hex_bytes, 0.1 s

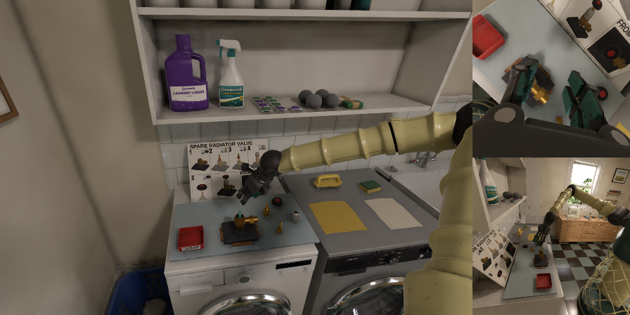R 47 568 717, -31 87 39, 77 -1 64, 54. Camera 760, 0 48 87, 100 0 0

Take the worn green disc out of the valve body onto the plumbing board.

8067867F676A86B8E8856
